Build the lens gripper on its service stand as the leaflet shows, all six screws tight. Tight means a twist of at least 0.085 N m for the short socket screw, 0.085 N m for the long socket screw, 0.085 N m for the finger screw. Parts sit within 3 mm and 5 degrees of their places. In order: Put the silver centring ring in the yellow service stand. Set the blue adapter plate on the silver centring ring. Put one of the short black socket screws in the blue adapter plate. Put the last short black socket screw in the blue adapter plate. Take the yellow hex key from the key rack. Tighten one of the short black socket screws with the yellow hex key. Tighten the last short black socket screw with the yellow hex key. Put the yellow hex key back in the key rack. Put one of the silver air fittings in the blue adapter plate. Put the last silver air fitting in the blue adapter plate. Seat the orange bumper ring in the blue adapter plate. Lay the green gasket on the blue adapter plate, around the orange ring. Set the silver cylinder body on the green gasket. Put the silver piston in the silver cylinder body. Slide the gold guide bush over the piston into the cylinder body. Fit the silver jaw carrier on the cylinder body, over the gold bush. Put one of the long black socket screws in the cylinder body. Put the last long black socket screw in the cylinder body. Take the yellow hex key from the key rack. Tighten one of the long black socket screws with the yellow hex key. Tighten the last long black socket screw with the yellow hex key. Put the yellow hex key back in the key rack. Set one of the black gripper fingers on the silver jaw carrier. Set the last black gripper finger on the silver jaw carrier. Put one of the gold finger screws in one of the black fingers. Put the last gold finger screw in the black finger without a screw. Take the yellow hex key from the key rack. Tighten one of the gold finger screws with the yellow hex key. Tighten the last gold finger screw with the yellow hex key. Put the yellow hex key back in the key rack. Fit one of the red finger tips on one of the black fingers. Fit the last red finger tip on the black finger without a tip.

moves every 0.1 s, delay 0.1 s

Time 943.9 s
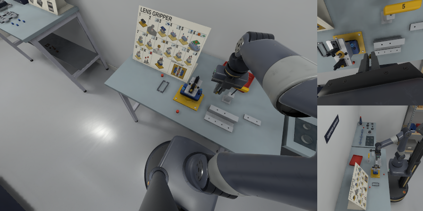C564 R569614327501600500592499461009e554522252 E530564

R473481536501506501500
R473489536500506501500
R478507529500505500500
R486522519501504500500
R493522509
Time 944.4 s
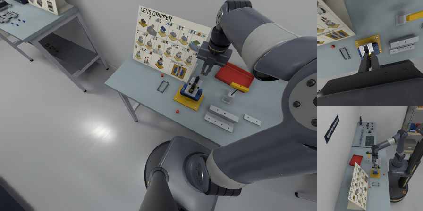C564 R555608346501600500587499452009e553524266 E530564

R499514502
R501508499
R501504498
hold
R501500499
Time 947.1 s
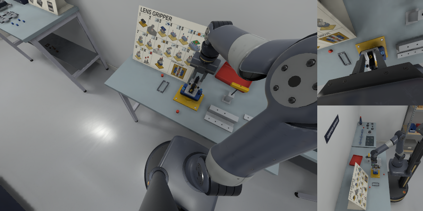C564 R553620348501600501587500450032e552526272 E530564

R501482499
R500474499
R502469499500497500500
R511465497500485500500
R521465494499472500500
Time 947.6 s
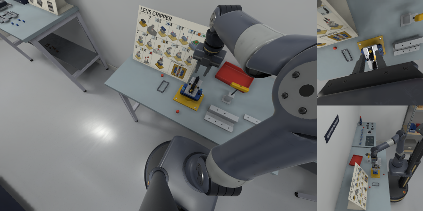C564 R554608348501600501589500454032e552525268 E530564

R533476491499466500500
R542491489500465500500
R546500488500464500500
R546506488500463500500
R545509489499463500500
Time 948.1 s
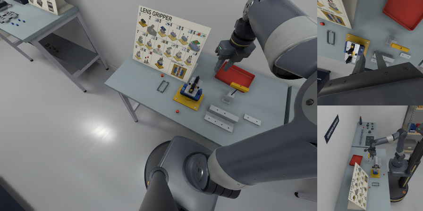C564 R574600343500600501599500517032e556524263 E530564

R545510489500463499500
R545511489500463499500
R543514488500464499500
R538520490500467499500
R530522492500473499500
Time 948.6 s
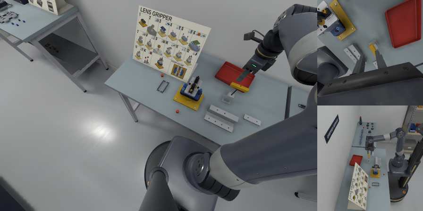C564 R598607338499600501566500575032e562525265 E530564

R516517496500485500500
R504510498
R500504499
R500501499500500499500
hold
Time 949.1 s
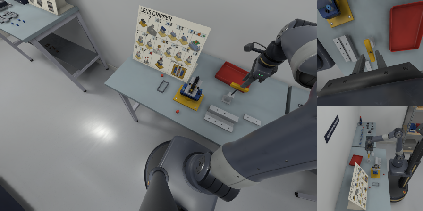C564 R604614336499600500550500586032e565526268 E530564

hold
R500512500
R499525500
R499535499
R500538499
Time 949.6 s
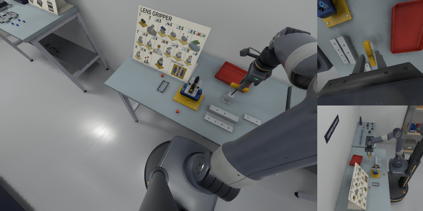C564 R604621336500600500550500587032e566527270 E530564

R500532499
R500521499
R500509499
R500503499
hold
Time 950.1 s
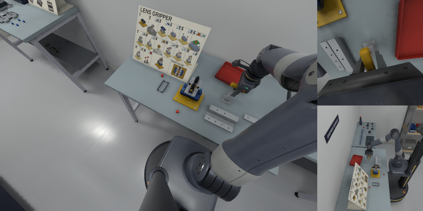C564 R604634336500600500550500586032e569529275 E530564

hold
R500499499500500500468
hold
hold
hold
hold
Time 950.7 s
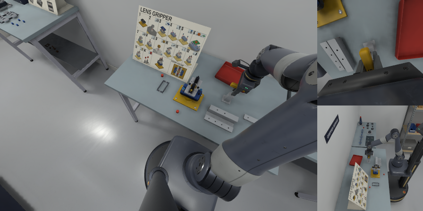C564 R604634336500600500550500586018e569529275 E530564

hold
R500498500
R500489500
R500479499
R500469499
R498463500500498500500
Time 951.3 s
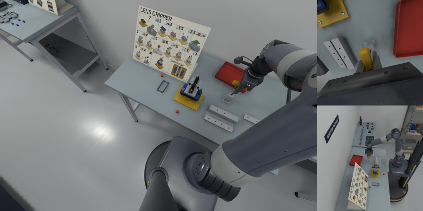C564 R604628336500600500550500586017e568528273 E530564

R488461498500485500500
R476463497500471501500
R465467496500464500500
R460471496500462500500
R457474495500461500500
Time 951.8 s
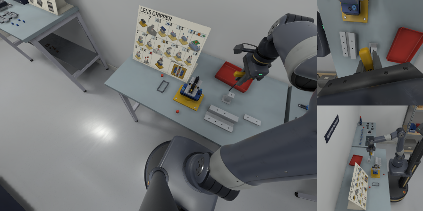C564 R592608335500600500509500600017e561524263 E530564

R458476496499462501500
R458477496499462501500
R456477495500461500500
R455476495500461500500
R457477496500462501500
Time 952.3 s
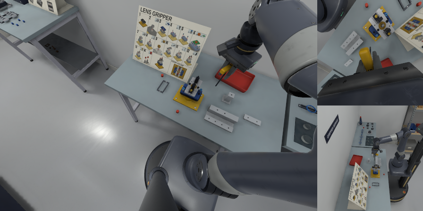C564 R568595333501600500439500579017e554522252 E530564

R456479496500461501500
R455484495500462500500
R461498496500466500500
R470511497500473501500
R484515498500485501500
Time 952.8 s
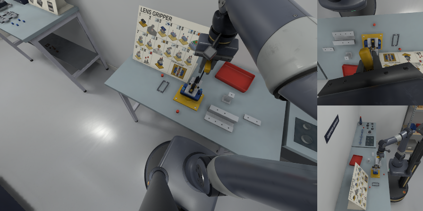C564 R546589331501600501403501523017e552522247 E530564

R496512499500495501500
R501508500
R501505500
hold
hold
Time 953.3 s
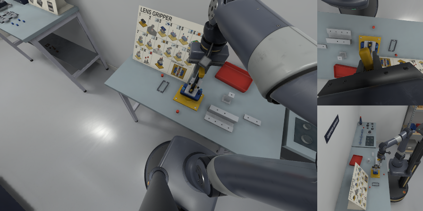C564 R543594331500600500401500514017e552522248 E530564

hold
R501507498500497500500
R502515498500495500500
R502515498
R501509499500500500500
R500506499500503500500
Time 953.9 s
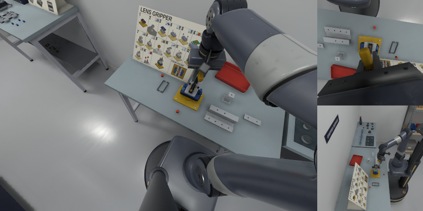C564 R543600330500600500401500510017e552522248 E530564

R500504500500507500500
R500502500500514500500
R500500499500524500500
R500499499500538500500
R501499499500550501500
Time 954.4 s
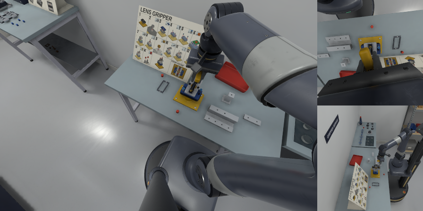C564 R543601330501600500408500539017e552522249 E530564

R501499499500556501500
R501499499500557501500
R500499500499556500500
R500499500499556500500
R500499499500557500500
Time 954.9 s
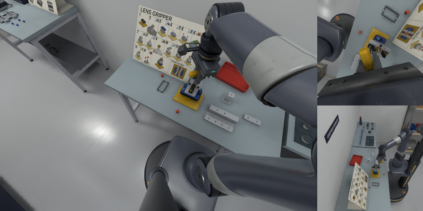C564 R543601330500600500487500599017e552522249 E530564

R500499500500558500500
R500499500500557500500
R501499499500556501500
R501499500500557501500
R501499499500557501500
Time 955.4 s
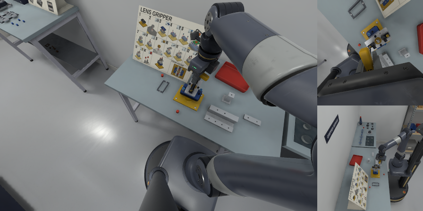C564 R543601330499600500582501558017e552522249 E530564

R501499499500557500500
R501500499500557500500
R501500500499557500500
R501499500499556500500
R501499499500556500500
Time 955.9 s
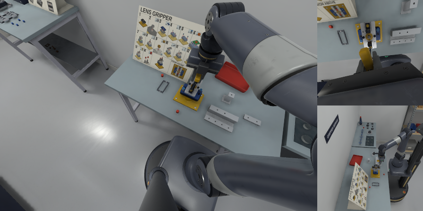C564 R543601331499600500589501455017e552522250 E530564

R501499498501556500500
R501499499500557500500
R500499499500557500500
R500499499500557500500
R500499499500556500500
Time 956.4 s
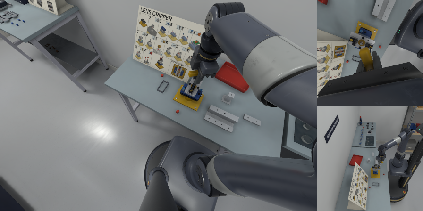C564 R543601330500600501504501400017e552522249 E530564

R501500499500556501500
R501500499500553501500
R500499499500534500500
hold
hold
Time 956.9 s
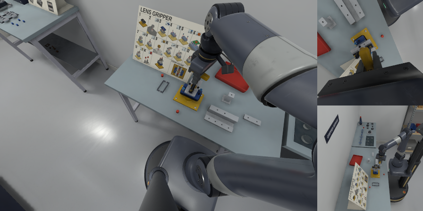C564 R543601330500600500429501430017e552522249 E530564

hold
R501497499500492501500
R501495499500482501500
R500495499500466500500
R501498500500450500500
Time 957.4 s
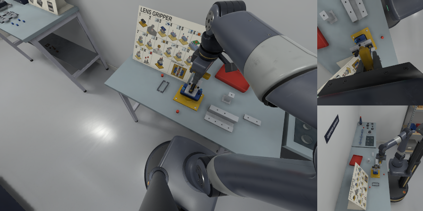C564 R543600330500600501444500417017e552522249 E530564

R501500500500443500500
R501500500500442500500
R500500499500442500500
R500499499500442500500
R500499500500442500500
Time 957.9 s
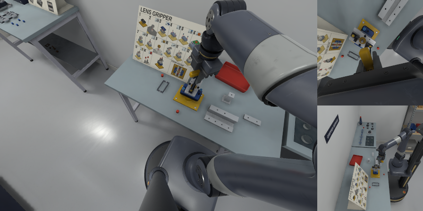C564 R543600330499600500546501411017e552522249 E530564

R500500500500442500500
R501500499500442500500
R501500499500442500500
R501499499500442500500
R500499500500442500500
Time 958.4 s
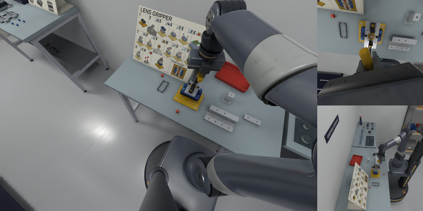C564 R543600330499600500600501500017e552522249 E530564

R500500500500442500500
R501500499500441500500
R501500499500442500500
R501499498501443500500
R500499499501441500500
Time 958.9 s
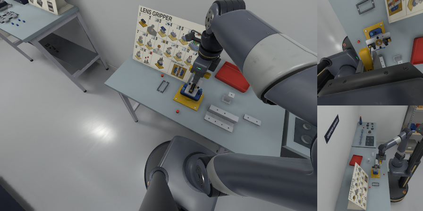C564 R543600330499600499546501589017e552522250 E530564

R500499500500441500500
R501500500500442500500
R501500499500442500500
R501500499500442500500
R501500500500441500500
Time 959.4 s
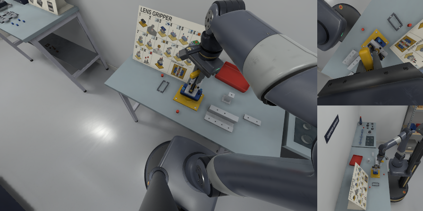C564 R543600330500600499441500581017e552522249 E530564

R501499499501442500500
R501499498501446500500
R500502499500470500500
R500503500500494500500
R500502500500512500500
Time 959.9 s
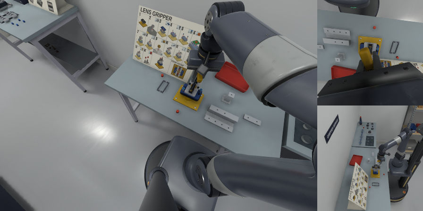C564 R543601330500600500401500512017e552522249 E530564

R501501499500524501500
R501500499500538501500
R500500499500550500500
R500500500499556500500
R500500500499557500500
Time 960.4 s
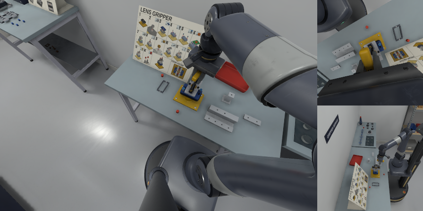C564 R543601330500600500429500571017e552522249 E530564

R500500499500557500500
R500500499500557500500
R501500499500557501500
R501500499500557501500
R500500499500557500500
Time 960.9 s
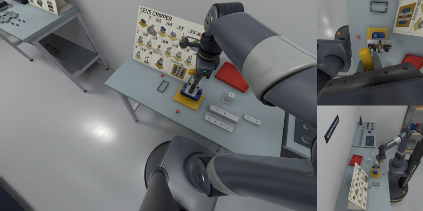C564 R543601330499600500529500596017e552522250 E530564

R500500500499557500500
R501500500499557501500
R501500499500557501500
R500500499500557500500
R500500499500557500500
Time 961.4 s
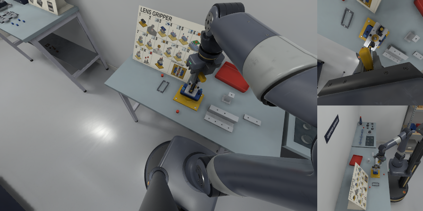C564 R543601331499600500598501519017e552522250 E530564

R501500499500556501500
R501500499500556501500
R500500500499557500500
R500500500499557500500
R501500499500557501500
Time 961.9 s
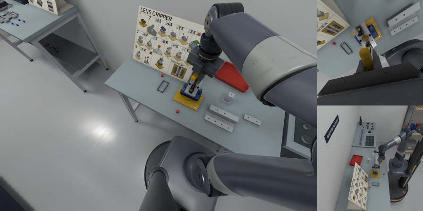C564 R543602331500600500563500423017e552522250 E530564

R501500498501557501500
R500499499500557500500
R500499500499557500500
R500499499500557500500
R500499498501554500500
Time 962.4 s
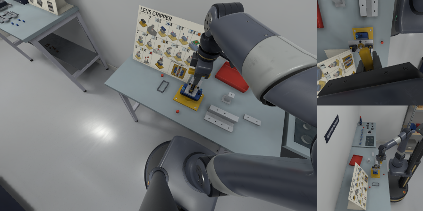C564 R543602330500600500462500407017e552522250 E530564

R501499499500534501500
hold
R500499499500502500500
R500499499
hold
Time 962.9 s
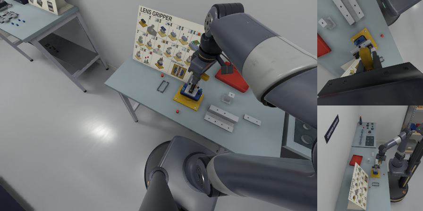C564 R543602330500600501428501430017e552522249 E530564

R501499499500498501500
R500497499500492500500
R501495499500483500500
R501496500500466500500
R501498500500450500500
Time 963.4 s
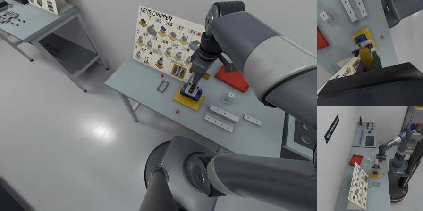C564 R544600330500600501443501418017e552522249 E530564

R500499499500443500500
R500500499500442500500
R501500500500442500500
R501500500500442500500
R501499499500442500500
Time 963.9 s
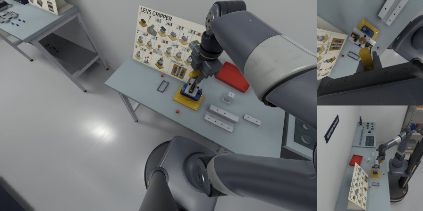C564 R543600331499600501545501411017e552522249 E530564

R500499499500442500500
R500500500500442500500
R501500500500441500500
R501500500500442500500
R500499499500441499500
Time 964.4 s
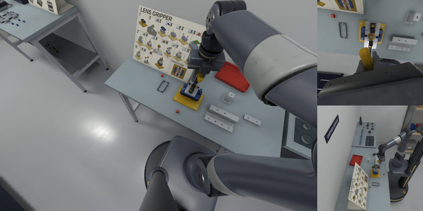C564 R543600331499600500600501500017e552522249 E530564

R500499499500442499500
R500500499500442500500
R501500499500442501500
R500500499500442500500
R501499499501442500500
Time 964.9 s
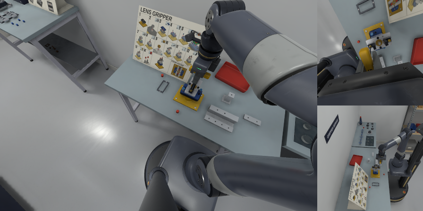C564 R543600330499600499545501589017e552522250 E530564

R501499500500442500500
R501499499500441500500
R500500499500442500500
R501500499500443500500
R501500500500442500500
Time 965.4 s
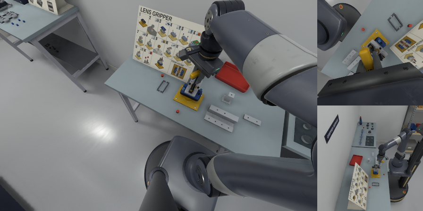C564 R543600330500600499441500581017e552522249 E530564

R501500499501442500500
R501500499501447500500
R501501499500469500500
R500503499500495500500
R500502500500512500500
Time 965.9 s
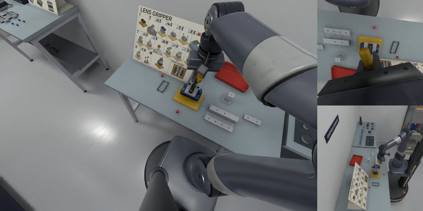C564 R543601330500600500401500512017e552522249 E530564

R500500499500523500500
R501500499500538501500
R501500499500550501500
R501500500499555501500
R500500500499557500500
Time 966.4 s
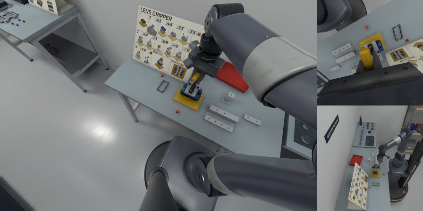C564 R543602330500600500429500571017e552522249 E530564

R500500499500557500500
R500500499500558500500
R500500499500557500500
R500500500499557500500
R501500500499557501500
